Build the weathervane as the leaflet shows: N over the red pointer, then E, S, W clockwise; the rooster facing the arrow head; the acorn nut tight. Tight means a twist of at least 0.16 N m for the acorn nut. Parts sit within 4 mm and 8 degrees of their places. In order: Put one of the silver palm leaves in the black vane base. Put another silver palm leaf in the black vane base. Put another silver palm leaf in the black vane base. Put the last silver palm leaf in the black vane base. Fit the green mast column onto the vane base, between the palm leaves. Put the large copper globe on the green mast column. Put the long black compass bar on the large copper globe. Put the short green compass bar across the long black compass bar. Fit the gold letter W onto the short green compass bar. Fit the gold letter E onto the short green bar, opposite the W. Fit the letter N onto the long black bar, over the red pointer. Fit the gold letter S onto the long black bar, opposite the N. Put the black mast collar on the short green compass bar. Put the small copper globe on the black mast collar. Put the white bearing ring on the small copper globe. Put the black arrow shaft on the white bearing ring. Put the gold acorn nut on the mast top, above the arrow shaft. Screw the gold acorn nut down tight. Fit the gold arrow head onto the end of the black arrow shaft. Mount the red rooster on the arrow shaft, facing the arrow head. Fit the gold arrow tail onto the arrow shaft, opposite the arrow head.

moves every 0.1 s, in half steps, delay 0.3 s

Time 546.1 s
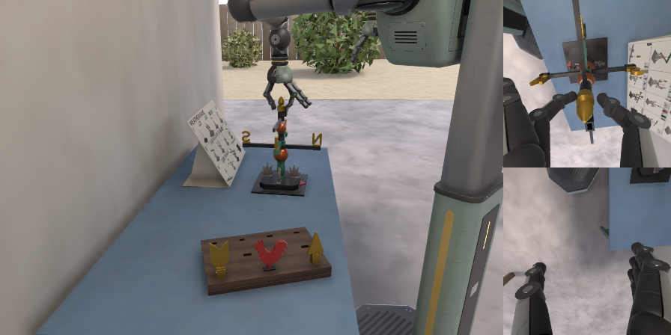C521 R621540649500600500401500517126t500425645i523574647m500574647r477574647e690455629 L523574590501600501406501535030t500525644i523397629m500477646r477398629e495490523

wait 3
Lt500499500m500501500
Lt500496500m500504500
hold
Lt500496500m500501500
Lt500496500m500499500
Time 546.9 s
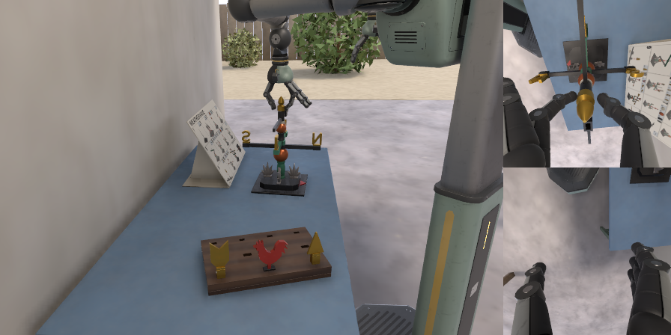C521 R621540649500600500401500516126t500425645i523574647m500574647r477574647e690455629 L523574590501600501406500534029t500524644i523397629m500478646r477398629e495490523

Lt500496500
Lt500496500
Lt500499500m500503499
Lt500497499i500503502m500508498r500502502
Lt500498499i500505504m500507498r500505504
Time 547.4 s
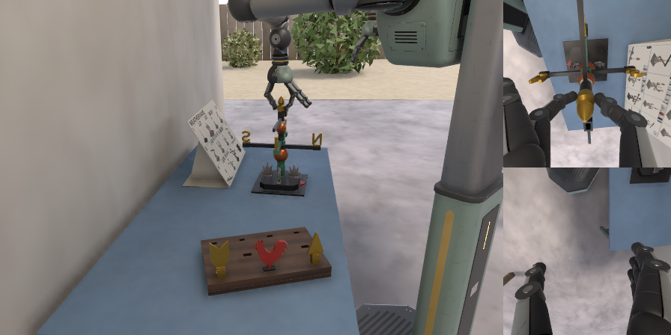C521 R621540649500600500401500516126t500425645i523574647m500574647r477574647e690455629 L523574590501600501406500534024t500519645i523397629m500477646r477398629e495490523

Li500505504r500506505
Lt500497499i500506505m500506499
Li500506505r500506504
Li500507505m500507499r500505504
Lt500496499i500504503m500507498r500505504
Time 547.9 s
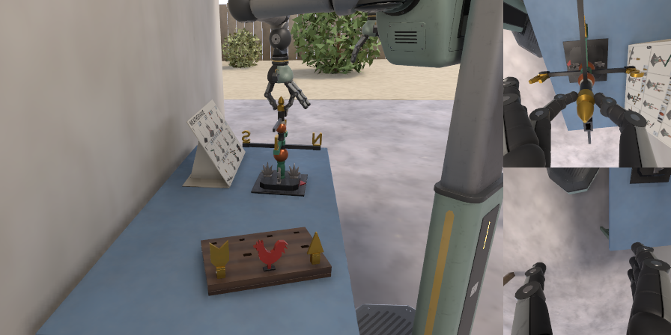C521 R621540649500600500401500516126t500425645i523574647m500574647r477574647e690455629 L523574590501600501406500534023t500519645i523403634m500479646r477403634e495490523

Lr500505503
Li500503501m500507498r500501500
Li500502501m500508498r500500499
Li500503502r500503502
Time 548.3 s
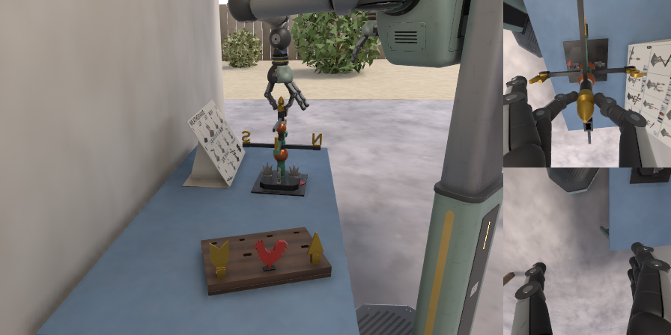C521 R621540649500600500401500516126t500425645i523574647m500574647r477574647e690455629 L523574590501600501406500534022t500519645i523409638m500479646r477409639e495490523

Lt500495499i500505503r500506504
Lr500507504
Lt500495498i500503501m500509497r500504502
Li500503501r500503501
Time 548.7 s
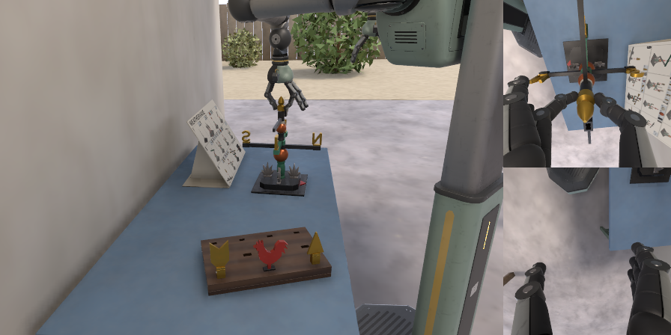C521 R621540649500600500401500516126t500425645i523574647m500574647r477574647e690455629 L523574590501600501406500534022t500519645i523413641m500479647r477412640e495490523

Li500504502r500503501
Lt500495498r500503502
Li500503502m500510497r500503502
Li500503501
Lt500494498r500502501
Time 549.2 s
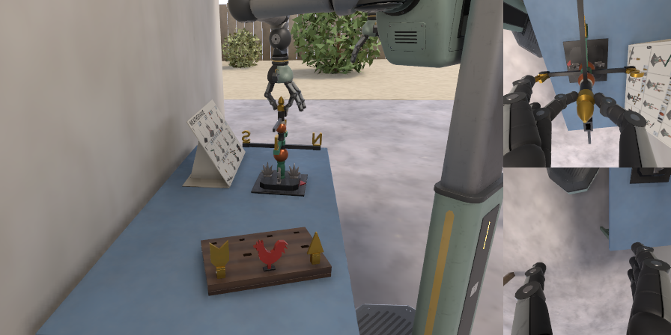C521 R621540649500600500401500516126t500425645i523574647m500574647r477574647e690455629 L523574590501600501406500534022t500519644i523419643m500479646r477419643e495490523

hold
L499498496500508500500m500511497r500501500
L499498496500536500500r500501500
L499498497500564500500m500511496r500501500
L501498498500578500500t500493498
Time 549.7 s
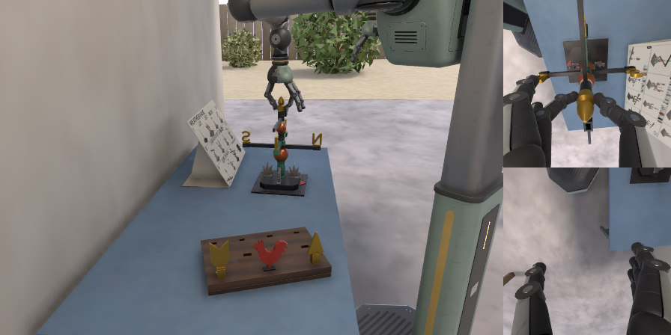C521 R621540649500600500401500516126t500425645i523574647m500574647r477574647e690455629 L523574589501600501406500535021t500519644i523422645m500480646r477421645e495490523

L503498499502580501500m500512496
L505498497502580501500t500492497m500510497
L503498497500580500500m500509497
L504498499501580498500i500501501m500507498
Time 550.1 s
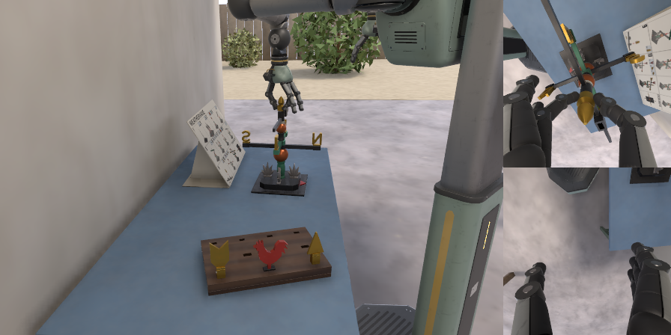C521 R621539649500600500401500516126t500425645i523574647m500574647r477574647e690455629 L522574589501600500432500574018t500518644i523422645m500482645r477422645e495487523

L506498500501580498500m500503499
L507498498500580500500
L506498495500580500500
L508498496500582500500t500494498m500503499
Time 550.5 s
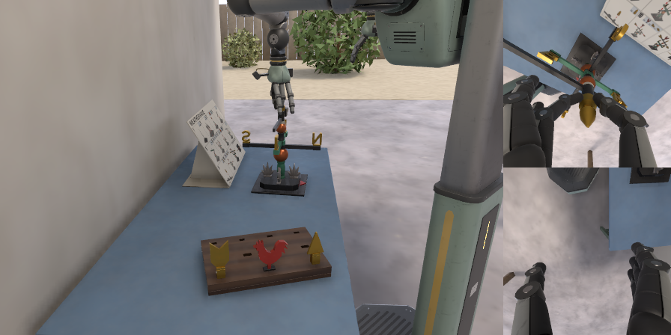C521 R621540649500600500401500516126t500425645i523574647m500574647r477574647e690455628 L521574589501600500486500599013t500518644i523422645m500487644r477422645e495485524

L506496495500482500500t500492498m500505498
Lm500505499
Lt500493498m500504499
Lt500493498m500504499
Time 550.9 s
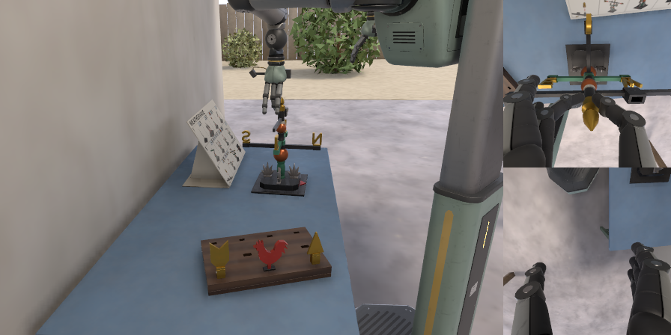C521 R621540649500600500401500517126t500425645i523574647m500574647r477574647e691455628 L519574591500600500535500594008t500516644i523423645m500490643r477422645e496483524

Lt500492498m500504499
L501498496500500500500i500499499
Lt500498499i500492496m500498501r500493496
L502498494t500507500i500483491m500489502r500483491
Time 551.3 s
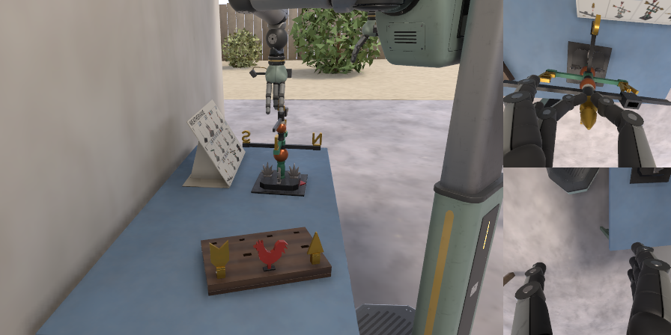C521 R621540649500600500401500517126t500425645i523574647m500574647r477574647e691455628 L520574590500600500515500599004t500514644i523423645m500493643r477422645e496484524

Lt500513501i500478486m500483504r500480488
Lt500513501i500483488m500486503r500484489
Lt500511501i500491492r500491493
Lt500505500i500496496r500494495
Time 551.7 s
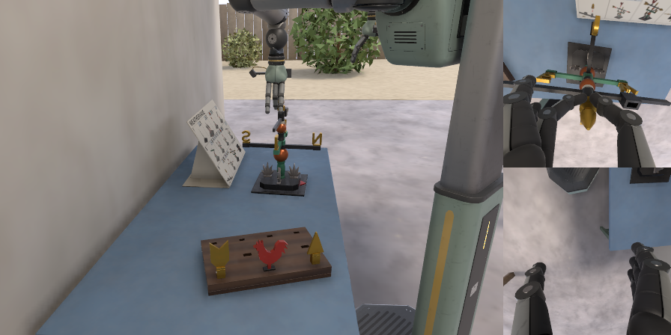C521 R621540649500600500401500516126t500425645i523574647m500574647r477574647e691455628 L519574590499600500515500599010t500516644i523410639m500488644r477411639e496484524

Lt500501500i500496497
Lt500499500i500498498
Li500496496
Li500498498
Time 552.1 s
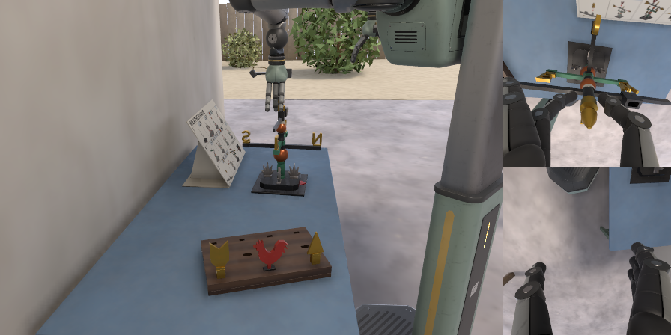C521 R621540649500600500401500516126t500425645i523574647m500574647r477574647e690455628 L520574590499600500515500599032t500527645i523401633m500477647r477398630e496484524

hold
hold
hold
hold
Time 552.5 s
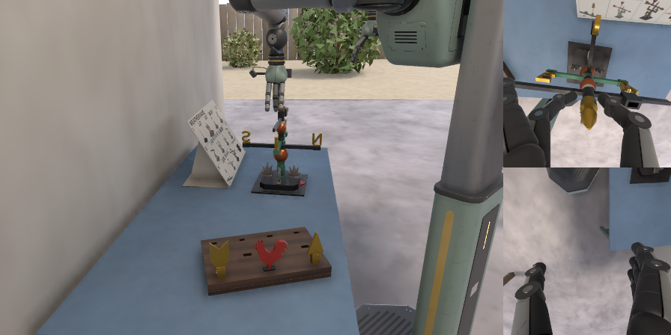C521 R621540649500600500401500516126t500425645i523574647m500574647r477574647e690455629 L520574590499600500515500599031t500526645i523397629m500477647r477398629e496484524

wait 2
L501498498500494500500
L503498499500472500500
L506500500500450500500
L506500500500440500500
L504498499500440500500
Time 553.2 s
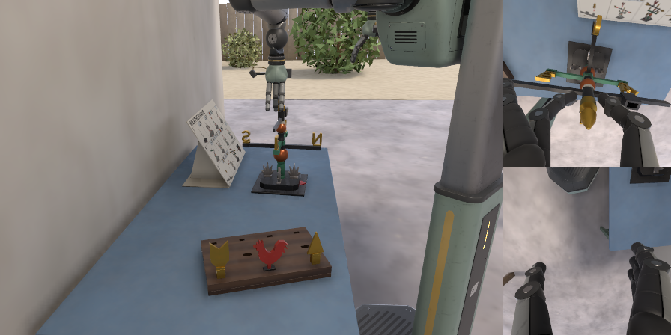C521 R621540649500600500401500516126t500425645i523574647m500574647r477574647e690455629 L520574590499600500505500600031t500526645i523397629m500477647r477398629e496484524

L504498499502440501500
L504498499502446501500
L503498499500466500500
L502498501
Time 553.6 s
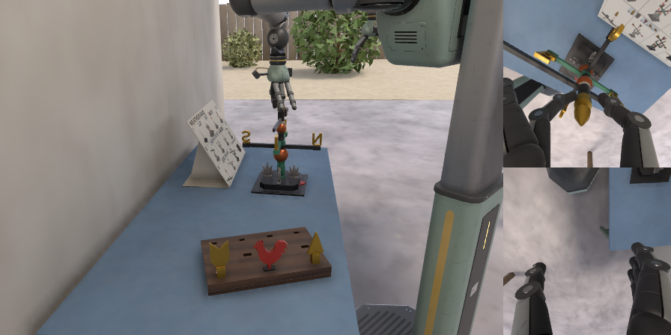C521 R621540649500600500401500516126t500425645i523574647m500574647r477574647e690455629 L521574591499600500461500592032t500526645i523397629m500476647r477397629e496487525

Lm500503499
L502498501
Lm500504499
Lm500505499
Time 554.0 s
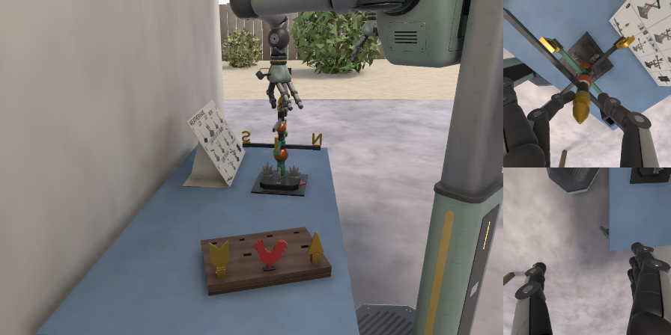C521 R621540649500600500401500516126t500425645i523574647m500574647r477574647e690455629 L521574591499600500447500585034t500526645i523397629m500474647r477397629e497488525

hold
Lm500506498
hold
Lm500507498
Lt500498500m500503499
Lt500495500m500501500
Lt500495500
L501498498t500495500m500501500
Lt500495500
Lt500495500
Lt500495500
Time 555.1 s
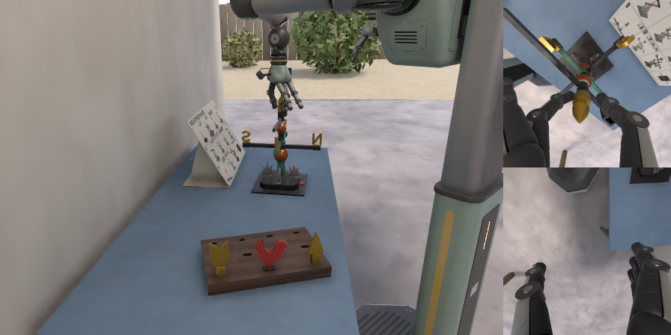C521 R621540649500600500401500516126t500425645i523574647m500574647r477574647e690455629 L522574591499600500448500585031t500522645i523397629m500473647r477397629e497488526

Lt500495500
Lt500495500
Lt500495500
Lt500495500
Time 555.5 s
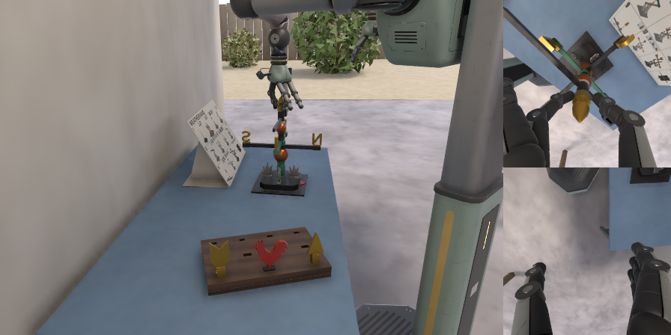C521 R621540649500600500401500516126t500425645i523574647m500574647r477574647e690455629 L522574591499600500448500585026t500516645i523397629m500473647r477397629e497488526

Lt500499499m500503499
Lt500497498i500502502m500508498r500501501
Lt500494497i500506505m500513497r500504503
Lt500492497m500515496r500507506
Li500506505r500506505
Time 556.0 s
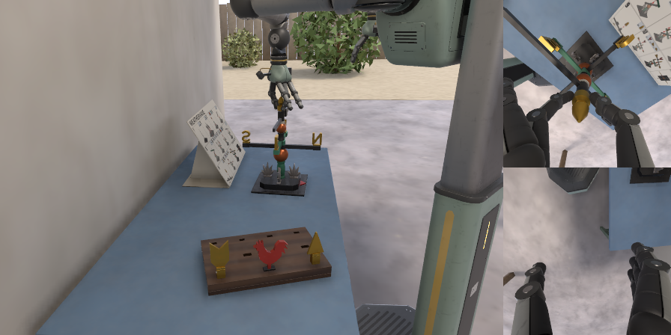C521 R621540649500600500401500516126t500425645i523574647m500574647r477574647e690455629 L522574591499600500448500585022t500512645i523398629m500473647r477398629e497488526

Lt500492497i500506505m500514496r500506505
Li500507505r500506505
Li500507505r500506504
Li500507504
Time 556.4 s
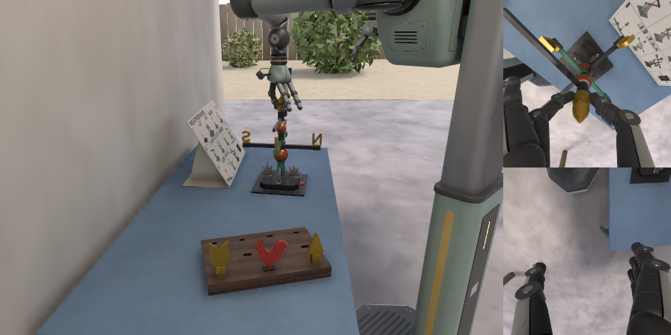C521 R621540649500600500401500516126t500425645i523574647m500574647r477574647e690455629 L522574591499600500448500585020t500512645i523404635m500474647r477404635e497488526

Li500507504r500504502
Li500506503r500505503
Li500506503r500506503
Li500506503r500506503
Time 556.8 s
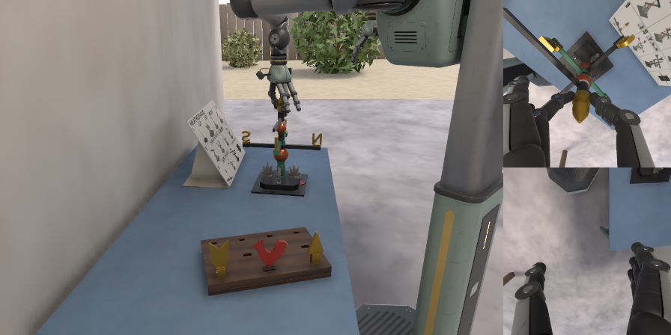C521 R621540649500600500401500516126t500425645i523574647m500574647r477574647e690455629 L522574591499600500448500585020t500511645i523413641m500474647r477411640e497488526

hold
Li500504502r500505502
hold
hold
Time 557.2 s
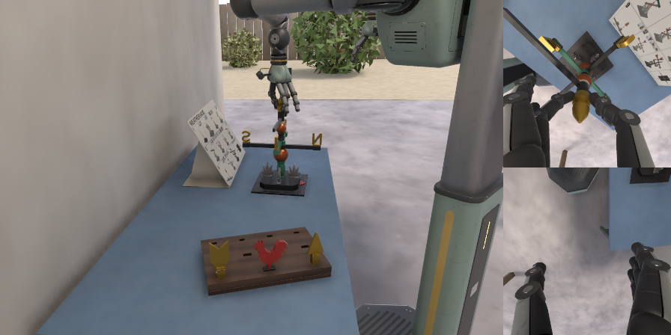C521 R621540649500600500401500516126t500425645i523574647m500574647r477574647e690455629 L522574591499600500448500585020t500511645i523421645m500474647r477420644e497488526

hold
hold
L501498496
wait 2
L499498496500502500500
L499498496500510500500
L501498496500518500500
L501498496500520500500
L501498496500522500500
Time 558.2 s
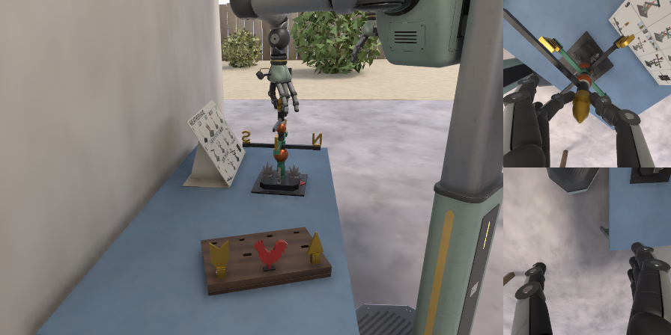C521 R621540649500600500401500516126t500425645i523574647m500574647r477574647e690455629 L522574591499600500450500587020t500512645i523422645m500474647r477421644e497488525

L501498496501522498500
L501498496501522498500
L501498496502522501500
L503498497502522501500
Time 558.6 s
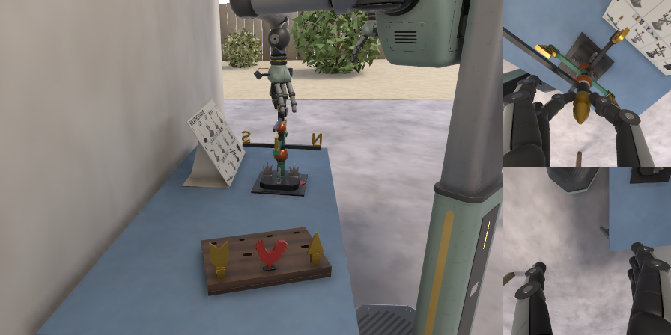C521 R621540649500600500401500516126t500425645i523574647m500574647r477574647e690455629 L521574591500600500465500594018t500512645i523422645m500476646r477421644e497487525

L503498497500520500500
L501498498500522500500t500492496m500509497r500501501
L501498498500522500500
L503498497500522500500t500491496m500509497
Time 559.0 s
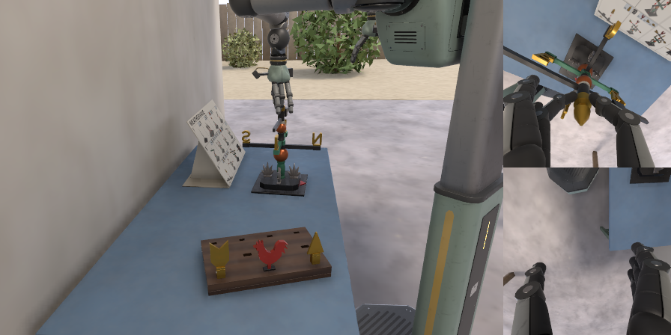C521 R621540649500600500401500516126t500425645i523574647m500574647r477574647e690455629 L521574591499600500480500598016t500512645i523422645m500478646r477421644e496486525

L501498496500522500500
L501498496500522500500
L504498495500522500500m500507499
L501498496500522500500t500492497
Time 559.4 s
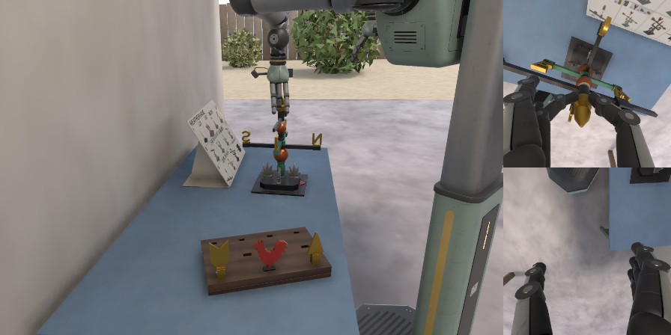C521 R621540649500600500401500516126t500425645i523574647m500574647r477574647e690455628 L521574592499600500497500600012t500510644i523422645m500480645r477422645e497485525

L501498496501522498500
L501498496501520498500t500491497m500505499
L502498494500520500500t500493498m500508498
L502498494500522500500
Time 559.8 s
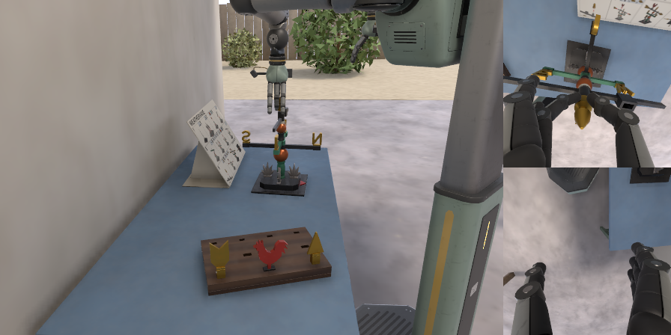C521 R621540649500600500401500516126t500425645i523574647m500574647r477574647e691455628 L520574592499600501513500599007t500508643i523422645m500484645r477422645e497485525

L504498495500522500500t500493498m500507498
L502498494500522500500t500493498m500506498
L502498494498522499500t500493497
L500498494498520499500t500492497m500505498
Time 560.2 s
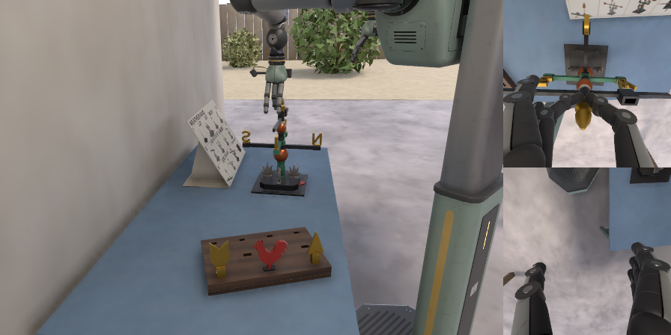C521 R621540649500600500401500517126t500425645i523574647m500574647r477574647e691455628 L520574593499600501529499596000t500505643i523422645m500489644r477422645e497484526

L500500492500512500500
hold
L502498492m500505498
L499498496
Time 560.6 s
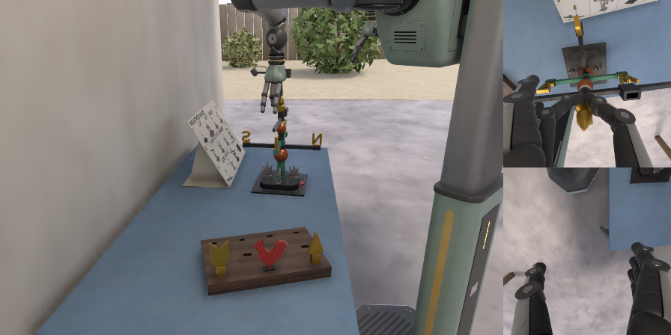C521 R621540649500600500401500517126t500425645i523574647m500574647r477574647e691455628 L520574593499600501541500591000t500504644i523422645m500490644r477422645e497483526

hold
Lm500506498
hold
hold
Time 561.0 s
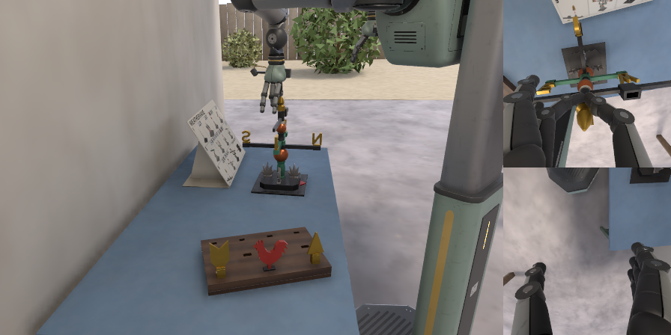C521 R621540649500600500401500516126t500425645i523574647m500574647r477574647e691455628 L520574593499600501541500591000t500503644i523422645m500489644r477422645e497483526

L499498496
Lt500499499i500496498m500503499r500496498
L501498496t500511501i500486492m500495501r500486492
Lt500519501i500483490m500488502r500481488
Lt500520501i500481487m500488502r500486491
Lt500517501r500488491
Lt500509500i500492493m500496501r500492494
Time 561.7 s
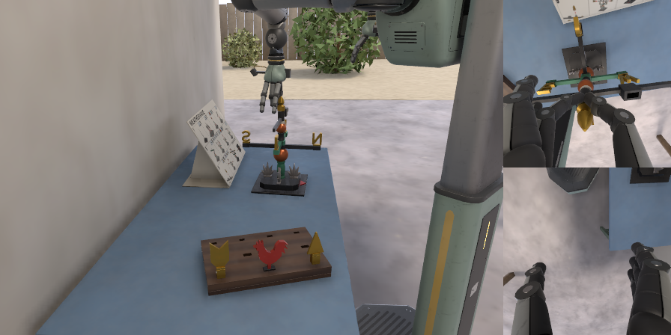C521 R621540649500600500401500516126t500425645i523574647m500574647r477574647e690455628 L519574593499600500541500591002t500507644i523414641m500487644r477414641e497483526

Lt500504500r500494495
hold
hold
hold
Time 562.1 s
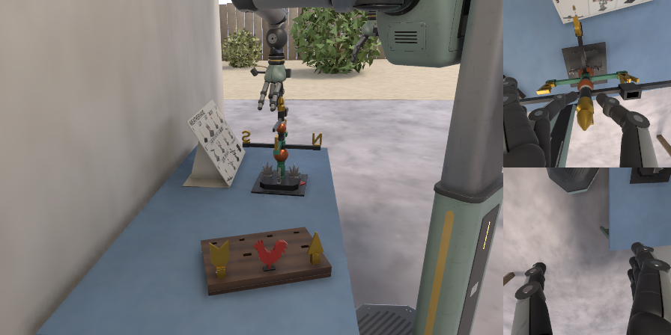C521 R621540649500600500401500516126t500425645i523574647m500574647r477574647e690455628 L520574593499600500541500591030t500525645i523399630m500477646r477399630e497483526

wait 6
L501498496500490500500
L504498499500466500500
L506500500500448500500
L508500500500442500500
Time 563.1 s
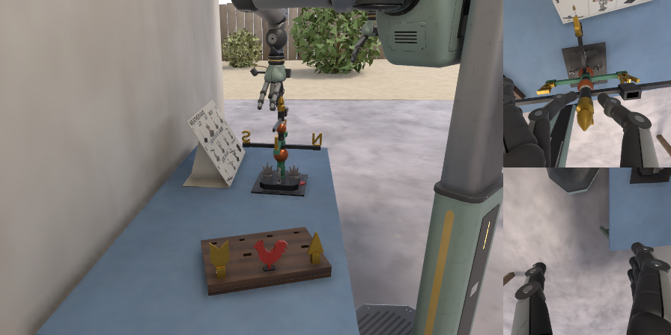C521 R621540649500600500401500516126t500425645i523574647m500574647r477574647e690455629 L520574593499600500539500592031t500526645i523398629m500477647r477398629e497483526

L506498500500440500500
L506498502502438501500
L510498503503438499500
L514498502501440498500
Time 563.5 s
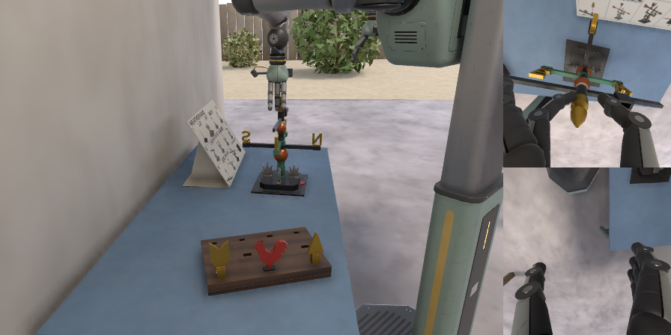C521 R621540649500600500401500516126t500425645i523574647m500574647r477574647e690455629 L520574593499600500497500600033t500526645i523398629m500475647r477398629e498486527

L520498504501438498500m500504499
L506496502502518501500 B500500500
hold
Lm500508498
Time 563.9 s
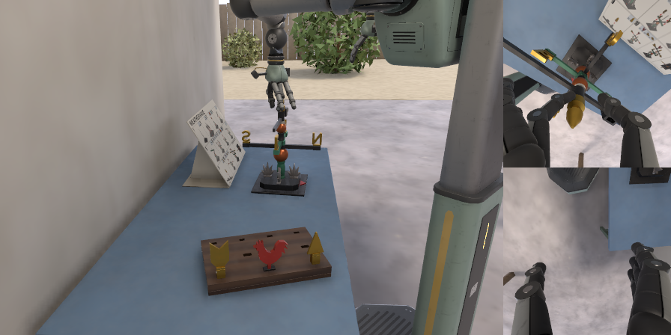C521 R620539648500600500401500516126t500425645i523574647m500574647r477574647e690455629 L520574592499600499453500588037t500526645i523398629m500471648r477398629e498488527

L502500501m500508498
Lm500509498
L502498501t500504500m500505498
L502498501500504500500t500508500m500501499
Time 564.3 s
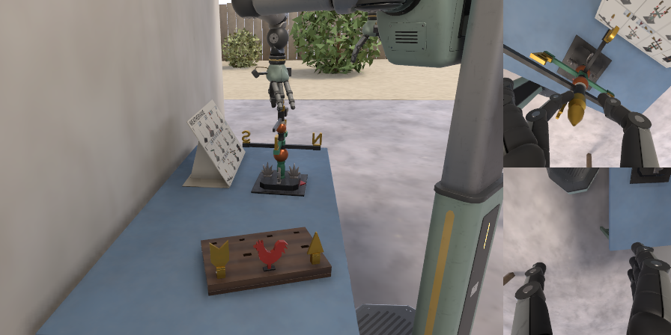C521 R621540649500600500401500516126t500425645i523574647m500574647r477574647e690455629 L520574593498600500471500596036t500526645i523398629m500472647r477398629e497487526

L502498501500508500500t500509500m500497499e503488503
Re495498503 L502498501500508500500m500496499e503484505
L501496498500508500500m500497499e503490503
L499498496502508501500m500497500e499490502
